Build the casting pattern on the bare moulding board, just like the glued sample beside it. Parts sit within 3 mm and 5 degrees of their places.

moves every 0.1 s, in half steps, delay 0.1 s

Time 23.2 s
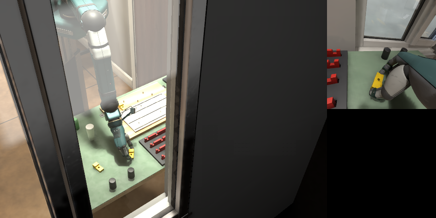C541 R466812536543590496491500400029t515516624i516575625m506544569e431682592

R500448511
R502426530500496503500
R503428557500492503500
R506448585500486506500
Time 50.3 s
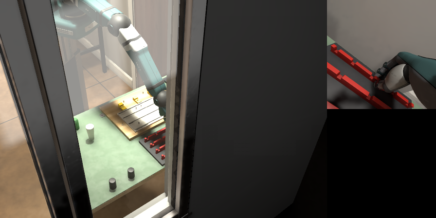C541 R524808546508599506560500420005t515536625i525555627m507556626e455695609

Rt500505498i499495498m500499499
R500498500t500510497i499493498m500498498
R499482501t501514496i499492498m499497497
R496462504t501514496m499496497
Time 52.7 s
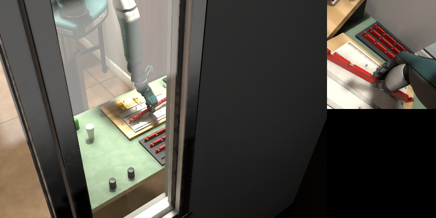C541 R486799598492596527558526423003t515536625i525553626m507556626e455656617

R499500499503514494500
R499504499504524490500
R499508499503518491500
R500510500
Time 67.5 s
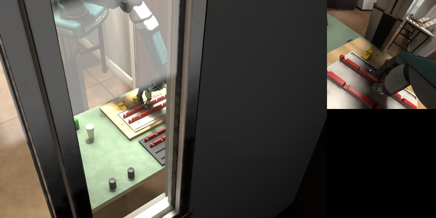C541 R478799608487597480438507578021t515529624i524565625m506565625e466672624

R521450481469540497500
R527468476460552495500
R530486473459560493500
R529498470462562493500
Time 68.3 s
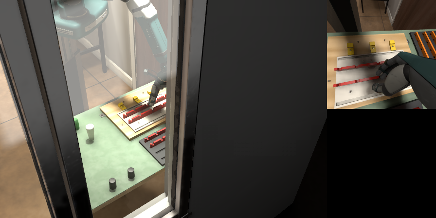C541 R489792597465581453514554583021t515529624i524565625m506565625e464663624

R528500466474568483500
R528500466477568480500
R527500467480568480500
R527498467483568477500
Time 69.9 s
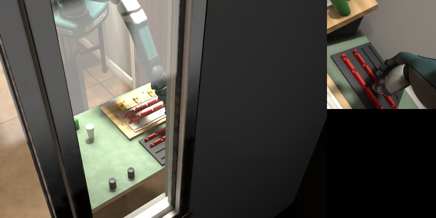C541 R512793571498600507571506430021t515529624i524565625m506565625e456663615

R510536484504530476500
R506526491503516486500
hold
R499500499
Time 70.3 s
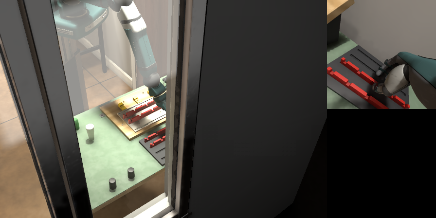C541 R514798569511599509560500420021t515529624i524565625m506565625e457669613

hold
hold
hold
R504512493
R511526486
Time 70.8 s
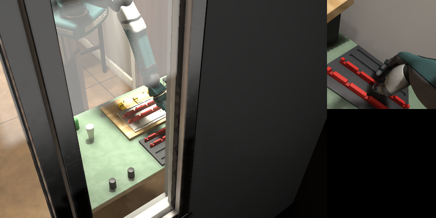C541 R514799568511599508560500420021t515529624i524565625m506565625e457670613

R510538487500500500500
R504538493
R500530497
R500522500
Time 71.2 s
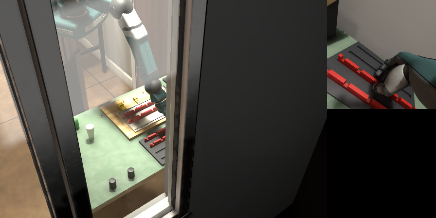C541 R516806566511599508560500420021t515529624i524565625m506565625e458676612

hold
R500504500
hold
hold
Rt500505500i500495500m500495500
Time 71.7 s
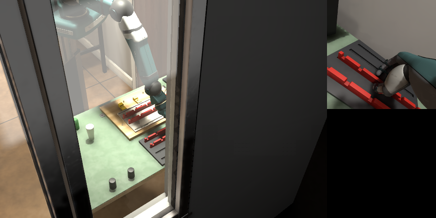C541 R516808566511599508560500420021t515529624i524565625m506565625e458679612

hold
Rt500505500i500495500m500495500
Rt500505500i500495500m500495500
Rt500504500i500495500m500495500
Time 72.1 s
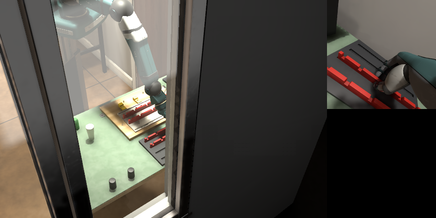C541 R516808566511599508560500420011t515534624i524560625m506559625e458679612

Rt500505500i500495500m500495500
Rt500500499i500495500m500499500
Rt500504499i500499499m500499499
Rt501508497i499498498m500497498
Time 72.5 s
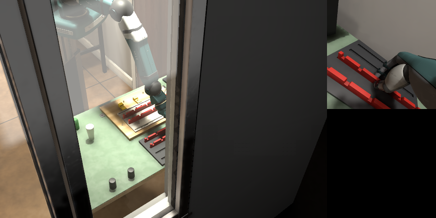C541 R516807566511599508560500420006t515535625i524555626m506556626e458679612

Rt501513496i499497498m500496498
Ri499495498
Rt501510497m499495498
R500496500
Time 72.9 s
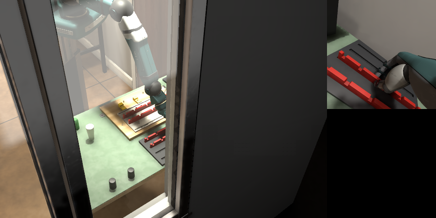C541 R516808566511599508560500420004t515537624i524556625m507556625e458679612

R500480500
R500458500
R499428501
R496406504500498503500
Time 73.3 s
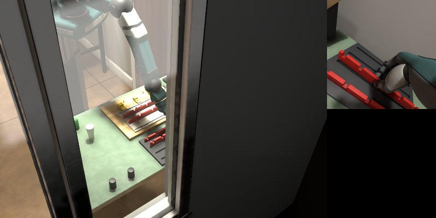C541 R516802566511599508560500420004t515537624i524556625m506556625e457675612

R486404517503492511500
R475418534504482521500
R461452554506470534500
R450484568509456542500
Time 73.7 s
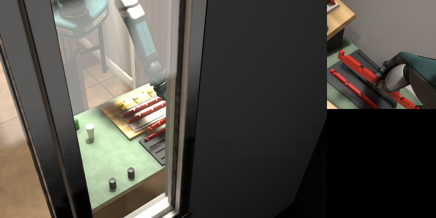C541 R511783571500600510567507426004t515537624i524556625m506556625e454657616

R452500568507446544500
R459502558505438541500
R468502550503434537500
R471502547502432533500
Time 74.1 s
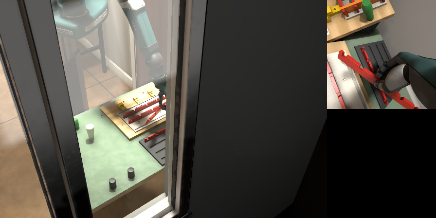C541 R499783585464593504586534463004t515537624i524556625m506556625e455649621

R472502543503432528500
R473502541504432527500
R475502540504430524500
R473502538506430523500
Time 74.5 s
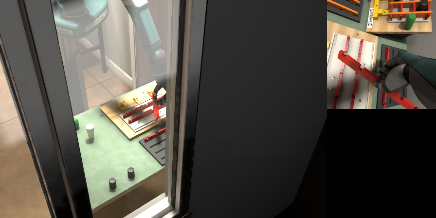C541 R493783593450585483585552509004t515537624i524556625m506556625e457648624

R473500536507430521500
R473500536509430520500
R472500534510430518500
R472502534511430517500
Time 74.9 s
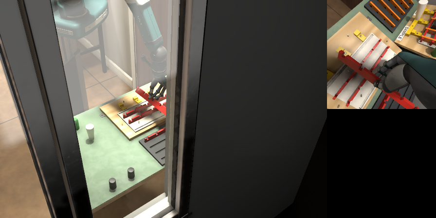C541 R488783599452580464565560546004t515537624i524556625m506556625e458648626

R472500531514430514500
R472500531516430513500
R472500531518430513500
R469500531518432513500
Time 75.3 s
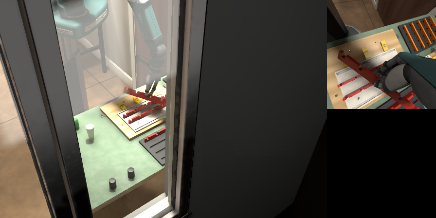C541 R481783606469581450520557579004t515537624i524556625m506556625e460647630

R469498531521432510500
R471498530524432510500
R471500530526432508500
R469506528528434508500
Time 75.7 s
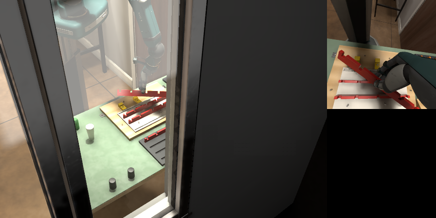C541 R476783612488588453474543586004t515537624i524556625m506556625e460646632

R472530526528440505500
R476556521527448504500
R486568514517468503500
R494562506507488501500
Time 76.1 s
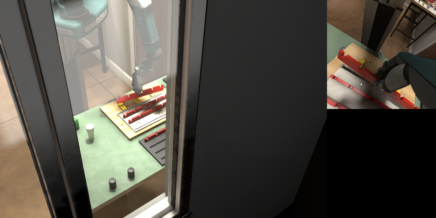C541 R471793617500594467442527577004t515537624i524556625m506556625e463654630

R499536501
hold
R500500500
hold
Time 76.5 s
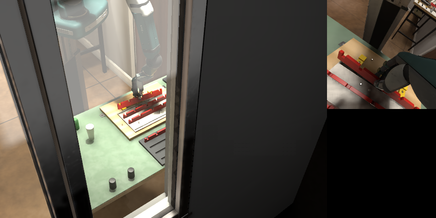C541 R471798617500595468441526577004t515537624i524556625m506556625e465658629

R501500499500498500500
R503500494504498504500
R503500491507496507500
R503504494506496506500
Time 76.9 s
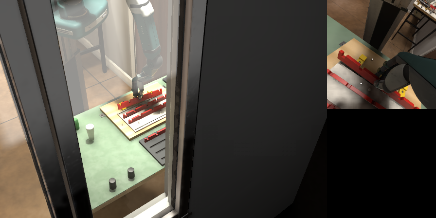C541 R471798617498595470440524577004t515537624i524556625m506556625e465659629

R501508499
R500508503
R497506503
R497506503501498499500
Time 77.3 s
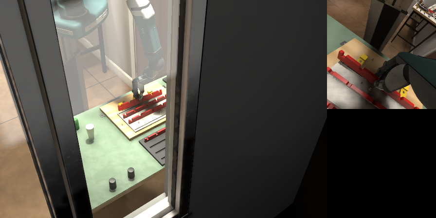C541 R471799617497596471439521576004t515537624i524556625m506556625e465661628

R497506503
R501512504499502501500
R503520506497506503500
R501516504
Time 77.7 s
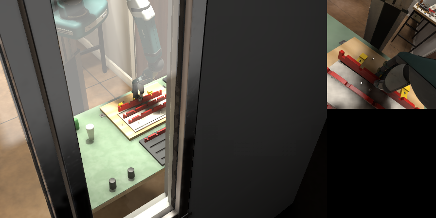C541 R471801617497596471439521576003t515537624i524556625m506556625e466663628

R500508503499504501500
R499502501499504504500
R501502501501504507500
R504502499504504513500
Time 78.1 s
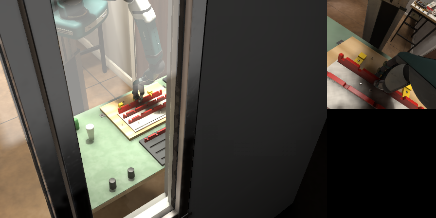C541 R471803618493595471441520578003t515537624i524556625m506556625e467666629

R506502494510502518500
R506502491511500517500
R506504491509498511500
hold
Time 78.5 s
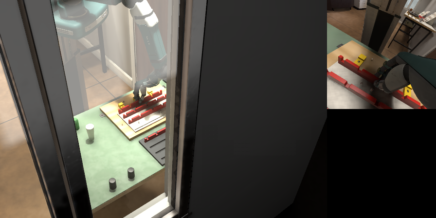C541 R472804617482596476440509579003t515537624i524556625m506556625e468671628

R501502499501500501500
hold
hold
hold
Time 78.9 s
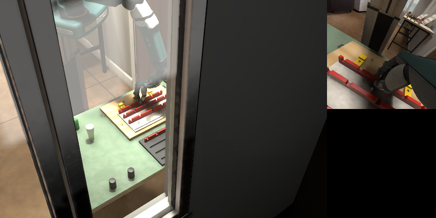C541 R472804616481596478439507579003t515537624i524556625m506556625e468673627

Rt500505499i499497500m500497499
Rt500501500i500500501m500499500
Rt500498500i500502500m500502500
Rt500496500i500505499m500505500
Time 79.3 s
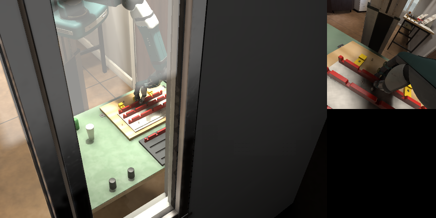C541 R472804616481596478439507579005t515536625i524556626m506556625e468673627

Rt500493500i500509500m500509500
Ri500507500
Rt500495500
Rt500495500m500501500
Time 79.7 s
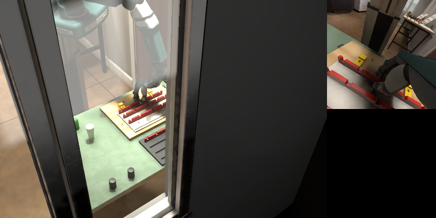C541 R472804617481596478439507579017t515532624i524564625m506565625e468674627

hold
Rt500495501
R501488499t500495501
R501468499t500494501
R504454493492512500500t500498500
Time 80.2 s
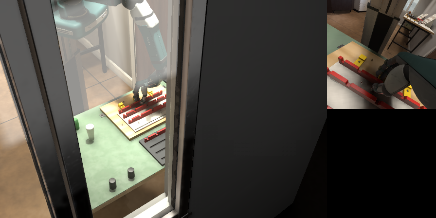C541 R472802616481596477439507579022t515528624i524565625m506565625e468673627

R513446484475530497500t500501500
R521456476463546495500t500502500
R525476472460554492500t500502500
R527494470460560492500
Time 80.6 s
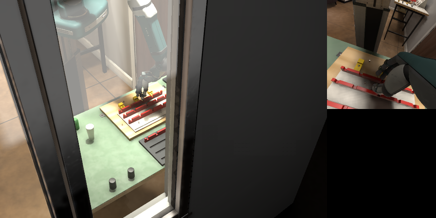C541 R476792611476589462466529589022t515528624i524565625m506565625e465661628

R527500470463562489500
R525502469465562488500
R525500466469564486500
R525500466470566485500
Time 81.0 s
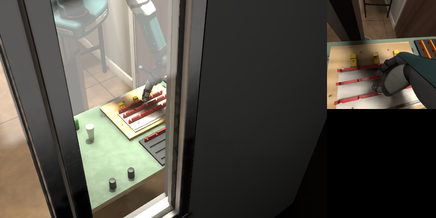C541 R481792606465582454505550586021t515528624i524565625m506565625e464659627

R525500466473566482500
R525500466476566482500
R524500464480566480500
R524500464481566479500
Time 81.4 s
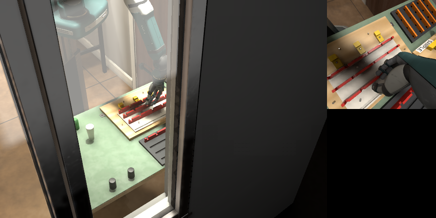C541 R486792599453579460549561562021t515528624i524565625m506565625e462657625

R522498466483566477500
R522498466486568475500
R522498466487568473500
R522498466488566472500
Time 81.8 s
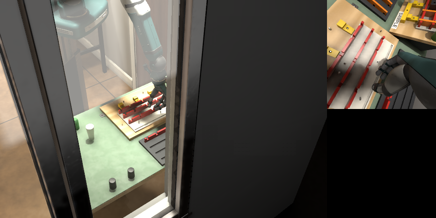C541 R491792591451584477584553516021t515528624i524565625m506565625e459656621

R521498465491564469500
R520498466494564469500
R520498466497564466500
R518498465497564463500
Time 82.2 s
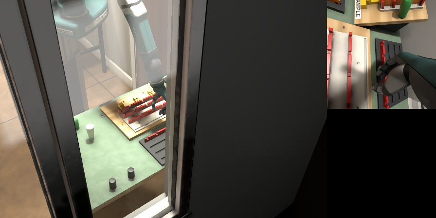C541 R496792584465593494590532471021t515528624i524565625m506565625e456655618

R517500466498562462500
R517502466503562460500
R515508467504560459500
R513518470504550462500
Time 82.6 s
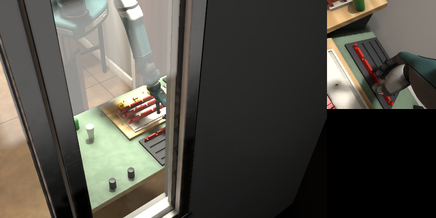C541 R501792578489599505577512437021t515529624i524565625m506565625e455656616

R508532477503538469500
R506532486503522480500
R501518496500508492500
hold
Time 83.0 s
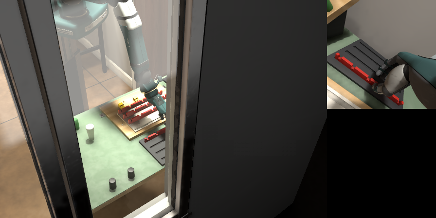C541 R503798574509599508561500420021t515529624i524565625m506565625e455663613

hold
R500500500500500500500
R504506496
R510518487
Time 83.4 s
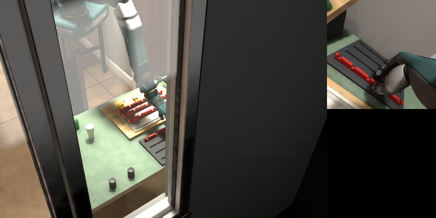C541 R503798574510599507561500420021t515529624i524565625m506565625e455664613

R510530484
R506538489500502500500
R503536494
R501526499
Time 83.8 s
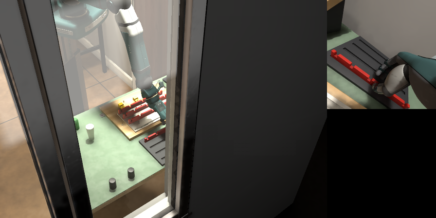C541 R505805572510599508560500420021t515529624i524565625m506565625e456670612

R500516500
hold
hold
R500500500500500500500
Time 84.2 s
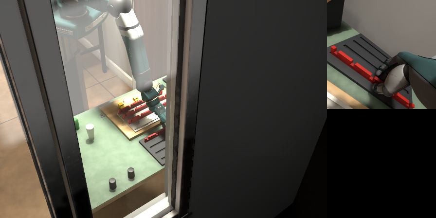C541 R505808572510599507560500420021t515529624i524565625m506565625e456674611

hold
Rt500505500i500496500m500495500
hold
Rt500505500i500495500m500495500
Rt500505500i500495500m500495500
Rt500504500i500495500m500495500
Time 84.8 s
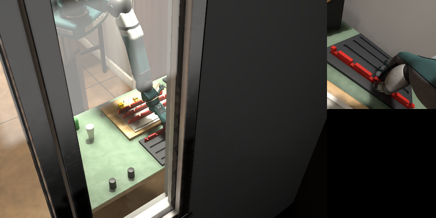C541 R505808572510599507560500420011t515534624i524560625m506560626e456674611

Rt500505500i500495500m500495500
Rt500501500i499495500m500494500
Rt500502499i499499500m500499499
Rt500507498i499498499m500498498
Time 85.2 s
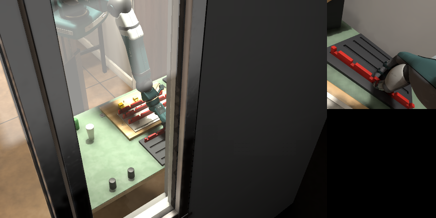C541 R505807572510599507560500420005t515534625i524555626m506555626e456674611

Rt501512496i499498498m500497497
Rt501512496i499496498m500495498
Ri499495498
R499488501
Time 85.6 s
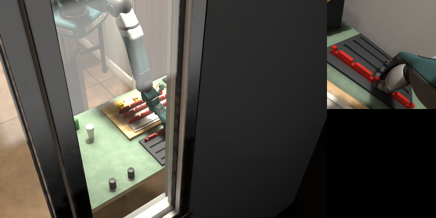C541 R505808572510599507560500420003t515537624i524556625m507556626e456674611

R499470501m499494497
R493450510504500504500
R480436528510500510500
R466440548517500517500
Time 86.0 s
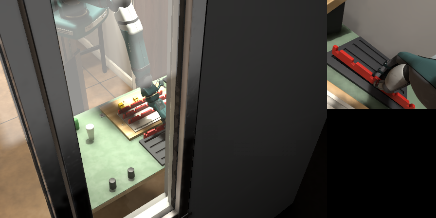C541 R503798574507599511560504420003t515537624i524556625m506555625e455664613

R454464564523500522500
R457496561521500521500
R472526540516500515500
R486532520
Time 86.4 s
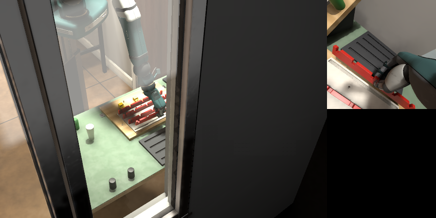C541 R494796586494597524558523422003t515537624i524556625m506555625e454657615

R496518507
R500504503501498501500
hold
R500500500500500500500
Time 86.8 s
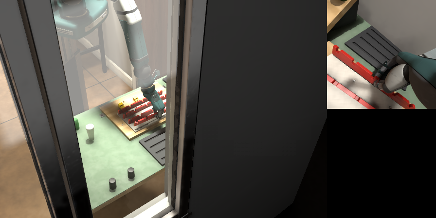C541 R494798587492596525559525423003t515537624i524556625m506555625e455658615

R499502501497500497500
R497508503493498493500
R496512504491498492500
R497514503
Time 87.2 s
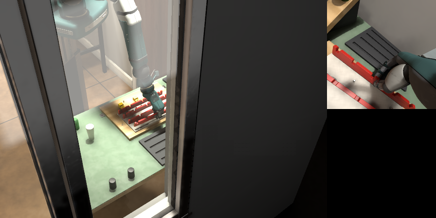C541 R493799587495597522560520422003t515537624i524556625m506555625e455659615

R500512500
R500508497
R503506494500502500500
R504504496
